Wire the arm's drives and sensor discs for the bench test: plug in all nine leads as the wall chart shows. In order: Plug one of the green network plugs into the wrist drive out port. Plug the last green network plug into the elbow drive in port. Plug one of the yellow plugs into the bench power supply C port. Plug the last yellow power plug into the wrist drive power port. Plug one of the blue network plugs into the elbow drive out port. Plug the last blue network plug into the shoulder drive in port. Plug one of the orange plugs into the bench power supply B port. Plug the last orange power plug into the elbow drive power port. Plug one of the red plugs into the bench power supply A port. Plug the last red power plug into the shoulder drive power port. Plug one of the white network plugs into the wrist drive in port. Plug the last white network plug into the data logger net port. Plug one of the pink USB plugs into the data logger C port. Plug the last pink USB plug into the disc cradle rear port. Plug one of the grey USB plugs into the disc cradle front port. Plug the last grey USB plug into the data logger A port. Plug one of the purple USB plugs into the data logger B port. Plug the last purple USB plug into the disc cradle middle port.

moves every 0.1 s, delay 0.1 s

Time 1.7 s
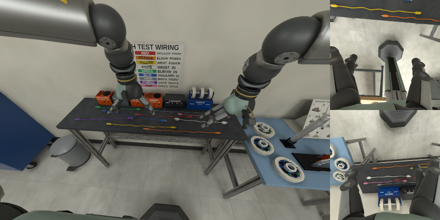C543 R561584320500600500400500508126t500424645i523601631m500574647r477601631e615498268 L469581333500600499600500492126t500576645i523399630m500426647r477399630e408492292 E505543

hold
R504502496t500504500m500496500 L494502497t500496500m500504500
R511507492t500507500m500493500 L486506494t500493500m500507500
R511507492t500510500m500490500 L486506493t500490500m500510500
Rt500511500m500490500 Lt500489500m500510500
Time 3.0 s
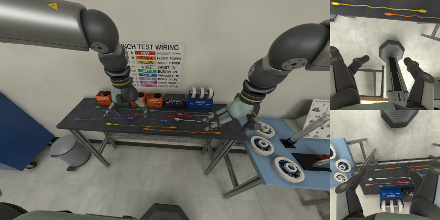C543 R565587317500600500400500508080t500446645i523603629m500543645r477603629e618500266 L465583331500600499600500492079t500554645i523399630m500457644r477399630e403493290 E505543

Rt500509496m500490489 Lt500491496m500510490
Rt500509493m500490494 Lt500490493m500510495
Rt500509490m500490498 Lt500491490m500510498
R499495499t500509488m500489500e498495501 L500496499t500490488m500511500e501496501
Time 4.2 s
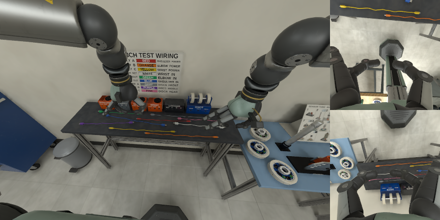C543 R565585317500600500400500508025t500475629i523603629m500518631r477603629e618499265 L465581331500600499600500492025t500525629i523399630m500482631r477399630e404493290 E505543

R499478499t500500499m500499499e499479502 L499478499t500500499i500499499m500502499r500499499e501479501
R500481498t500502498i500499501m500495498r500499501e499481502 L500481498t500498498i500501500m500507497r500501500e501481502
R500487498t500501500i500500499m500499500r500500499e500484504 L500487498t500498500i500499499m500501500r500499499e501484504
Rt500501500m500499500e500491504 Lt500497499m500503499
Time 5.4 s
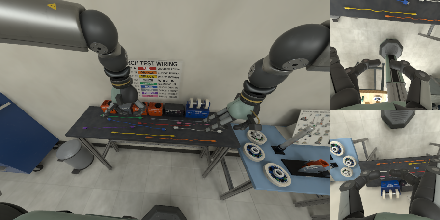C543 R565587317500600500400500508019t500481629i523600631m500517631r477600631e618500266 L465583331500600499600500492019t500519629i523397629m500483631r477397629e403494291 E505543

L499511498498492496500e489518509
L499514498497489495500e485523510
L498517498497486493500e481528510
L496520498496483492500e477533509
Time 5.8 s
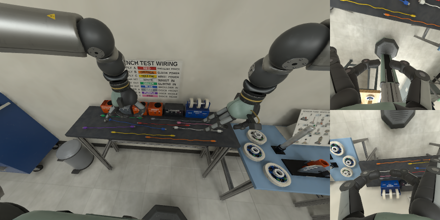C543 R565587317500600500400500508019t500481629i523600631m500517631r477600631e618500266 L465588331506600496600494504019t500519629i523397629m500483631r477397629e398500293 E505543

L494523497495480492500e474538507
L492525497495477492500e473541503
L488527497494474492500e471544498
L484528497493471493500e470546493
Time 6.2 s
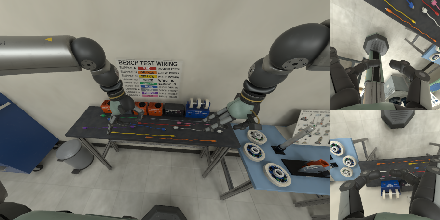C543 R565587317500600500400500508019t500481629i523600631m500517631r477600631e618500266 L463598330519598493593484534019t500519629i523397629m500483631r477397629e387516295 E505543

L480529496492469494500e470545487
L476530494492468495500e472543481
L471530492491466497500e472542476
L466530490491465498500e474537470
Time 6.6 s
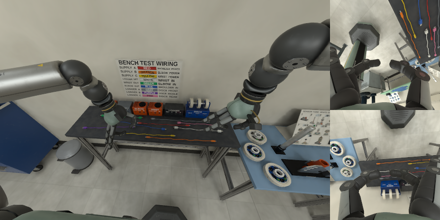C543 R565586317500600500400500508019t500481629i523600631m500517631r477600631e619500266 L455610329531595494566483573019t500519629i523397629m500483631r477397629e373535290 E505543

L462530489492465500500e477530466
L460528487492466502500e479524465
L458526484492467503500e483518464
L459522483493469504500e486512465
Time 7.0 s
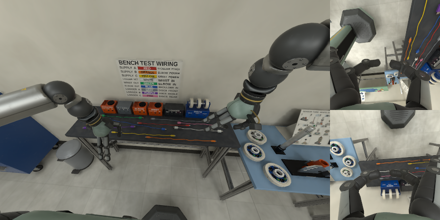C543 R565586317500600500400500508019t500481629i523600631m500517631r477600631e619500266 L439624325533594499519495598019t500519629i523397629m500483631r477397629e363549275 E505543

L458520481493471505500e488507466
L461517481494474505500
L465513481495477506500
L469510482496481506500
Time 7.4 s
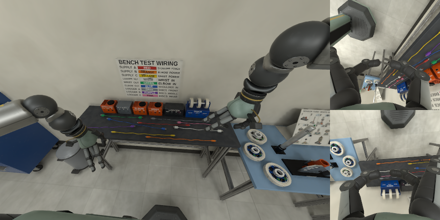C543 R565586317500600500400500508019t500481629i523600631m500517631r477600631e619500266 L421632318527596502475505597019t500519629i523397629m500483631r477397629e357552259 E505543

L475507485497485505500e497497482
L482504488498489504500e498496486
L489502493499493503500e499497492
L495500496e500499497
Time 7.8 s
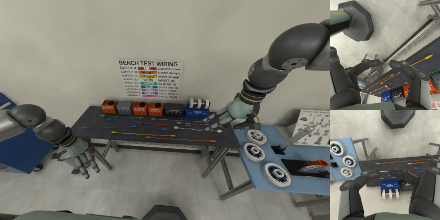C543 R565587317500600500400500508019t500481629i523600631m500517631r477600631e619500267 L409637312519598503452506588019t500519629i523397629m500483631r477397629e356553250 E505543

Le500500500
L501499499
hold
hold
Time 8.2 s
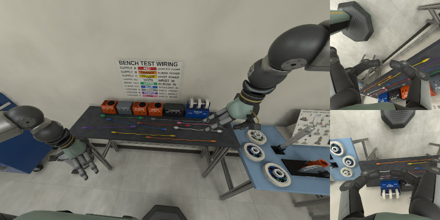C543 R565587317500600500400500508019t500481629i523600631m500517631r477600631e619500266 L407637311518598503450506586019t500519629i523397629m500483631r477397629e356553249 E505543

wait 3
L502499499
hold
L501499499
hold
hold
R501500498500499500500
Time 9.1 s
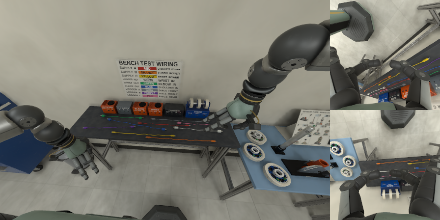C543 R565587317500600500400500508019t500481629i523600631m500517631r477600631e619500266 L408637311518598503450506586019t500519629i523397629m500483631r477397629e356553249 E505543

R500503499500497501500
R500507499500495503500e507511504
R500511499500493505500e512518504
R500514499500490506500e514522504
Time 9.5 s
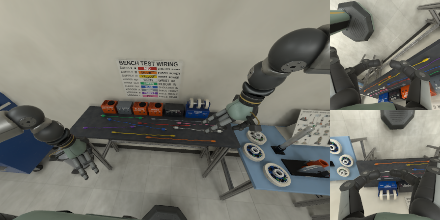C543 R565589318497600499400497502019t500481629i523600631m500517631r477600631e620502267 L408637311518598503450506586019t500519629i523397629m500483631r477397629e356553249 E505543

R500517499500488507500e515526504
R501520498501486508500e518531502
R502522498502485508500e521535499
R505524497503485508500e521538496
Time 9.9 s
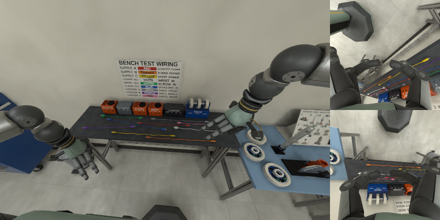C543 R564597317487599498402487483019t500481629i523600631m500517631r477600631e627513268 L408637311518598503450506586019t500519629i523397629m500483631r477397629e356553249 E505543

R508526496504485508500e521540491
R512527494505485508500e520541486
R516529493505485507500e520541482
R520529491506487506500e518538476
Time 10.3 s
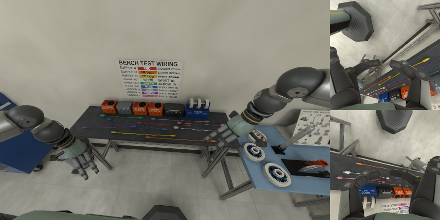C543 R568609316475597500411477460019t500481629i523600631m500517631r477600631e636530264 L408637311518598503450506586019t500519629i523397629m500483631r477397629e356553249 E505543

R523529489507488504500e515534472
R527528486507488501500e514529469
R530527483506489499500e512525468
R532525482506490498500e509520466
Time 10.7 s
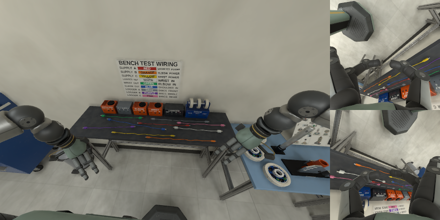C543 R578622312470595504422478442019t500481629i523600631m500517631r477600631e643546252 L408637311518598503450506586019t500519629i523397629m500483631r477397629e355553249 E505543

R533523480505491497500e507514466
R534521479504492495500e505509468
R533517478503493494500
R530513479502493494500
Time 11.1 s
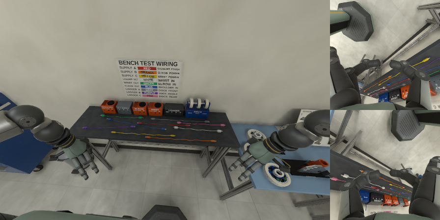C543 R593631304474596506429486431019t500481629i523600631m500517631r477600631e646552237 L408637311518598503450506586019t500519629i523397629m500483631r477397629e355553249 E505543

R526511480502494494500
R522508483501495495500
R517505486500496496500e500497487
R511503491500497497500e500495493 Le500498502
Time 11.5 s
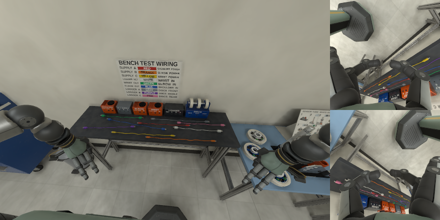C543 R604636296481598507435493425019t500481629i523600631m500517631r477600631e646553226 L408637312518598503450506586019t500519629i523397629m500483631r477397629e355553250 E505543

R506502495
hold
hold
hold
hold
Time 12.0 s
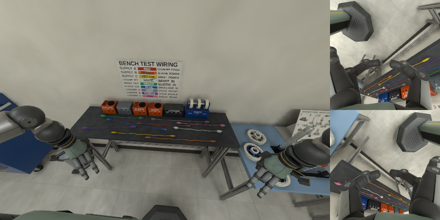C543 R606638295483598507436494423019t500481629i523600631m500517631r477600631e646553223 L408638312518598503450506586019t500519629i523397629m500483631r477397629e355553250 E505543

hold
hold
R499500499
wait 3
E494509
E486524
E480534
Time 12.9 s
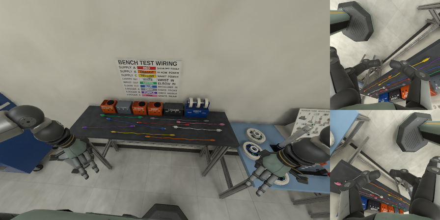C544 R605638296483598506437494423019t500481629i523600631m500517631r477600631e646552226 L407638311518598504449506586019t500519629i523397629m500483631r477397629e355553248 E504544

E484528
hold
hold
hold
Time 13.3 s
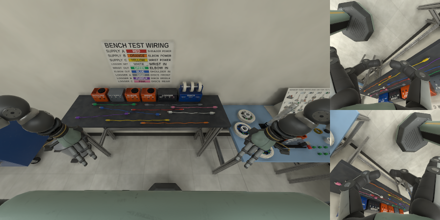C551 R601636304482598505442494419019t500481629i523600631m500517631r477600631e646550236 L402635306518598505444506582019t500519629i523397629m500483631r477397629e354551241 E500551

hold
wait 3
B503504500
B509512500
B516521500
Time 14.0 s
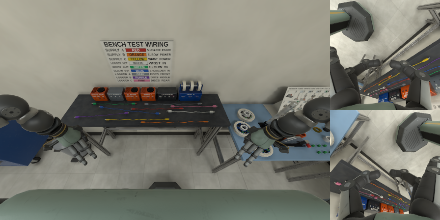C551 R600636305482598505442494419019t500481629i523600631m500517631r477600631e646550237 L401635306518598505444506582019t500519629i523397629m500483631r477397629e354551241 E500551

B523529500
B529536500
B534542500
B536546500
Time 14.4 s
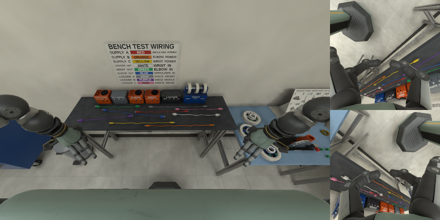C551 R600636305482598505442494419019t500481629i523600631m500517631r477600631e645550238 L401635306517598505443506582019t500519629i523397629m500483631r477397629e353551241 E500551

B539550500
B540552500
B540551500
B540550500
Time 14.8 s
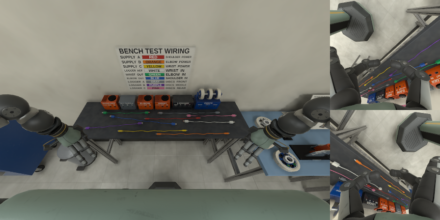C551 R600636305482598505442494419019t500481629i523600631m500517631r477600631e646550237 L402635306518598505444506582019t500519629i523397629m500483631r477397629e354550241 E500551

R500499499 B537547500
B533543500
B529537500
B523529500
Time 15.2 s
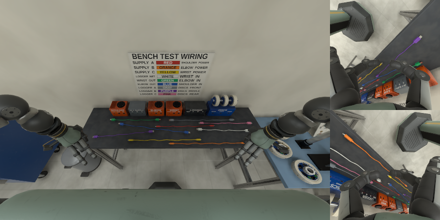C551 R601635304483598505442494419019t500481629i523600631m500517631r477600631e647550236 L402636306518598505444506582019t500519629i523397629m500483631r477397629e355550240 E500551

B517521500
B510512500
hold
hold
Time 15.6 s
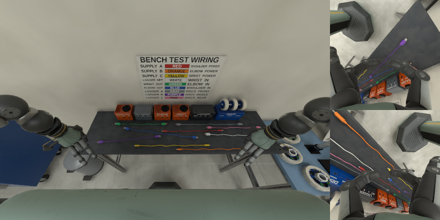C551 R601635304483598505442494419019t500481629i523600631m500517631r477600631e648550235 L402636305518598505444506582019t500519629i523397629m500483631r477397629e356550239 E500551

hold
hold
hold
hold
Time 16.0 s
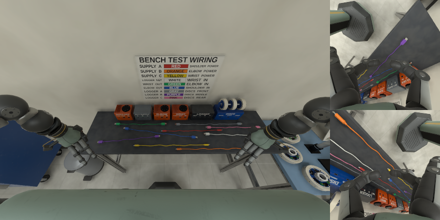C551 R600635305482598505442494419019t500481629i523600631m500517631r477600631e646550237 L401635306518598505444506582019t500519629i523397629m500483631r477397629e354551241 E500551

hold
hold
hold
hold
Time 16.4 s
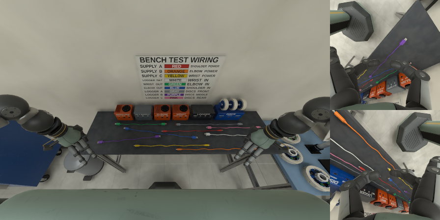C551 R600635304482598505442494419019t500481629i523600631m500517631r477600631e647550237 L402635306518598505444506582019t500519629i523397629m500483631r477397629e354550240 E500551

L507501503500499500500t500502500m500498500
L515503508t500506500m500494500
L528505514500498500500t500509500m500491500
L538507519500496500500t500511500m500490500
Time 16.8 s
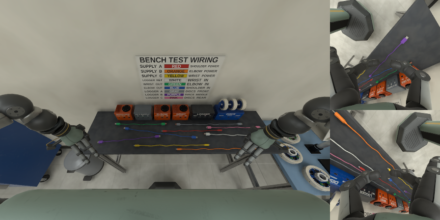C551 R600635305482598505442494419019t500481629i523600631m500517631r477600631e646550237 L405636308518598505443506582022t500520629i523397629m500481631r477397629e355551244 E500551

L545508522500496500500
L546508523501496500500
L546508523501495500500
L546508523500495500500e523502554
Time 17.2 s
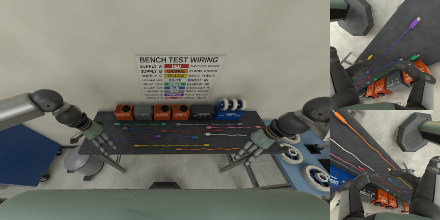C551 R600635304482598505442494419019t500481629i523600631m500517631r477600631e646550237 L423640317517598506438506578041t500530629i523397629m500471631r477397629e359552264 E500551

L546508523500496500500e527504552
L546508523501496500500e531506549
L546509522501496499500
L545508523501496499500
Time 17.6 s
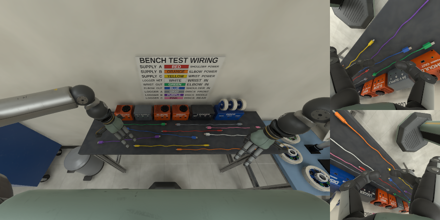C551 R600636304482598505442494419019t500481629i523600631m500517631r477600631e646550237 L443644327516598507433506574043t500531629i523397629m500471631r477397629e371555287 E500551

L545507522500495500500
L546507523500495500500
L545508523501496500500
L545509522501496500500e543507529
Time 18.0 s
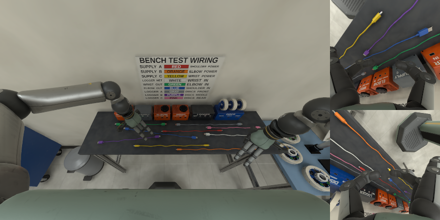C551 R600636304482598505442494419019t500481629i523600631m500517631r477600631e646550236 L463648338516598508428506569043t500531629i523397629m500471631r477397629e387559304 E500551

L545510522501496499500e544504526
L543512522501496499500e545507522
L540517521500496500500
L534523517500496500500
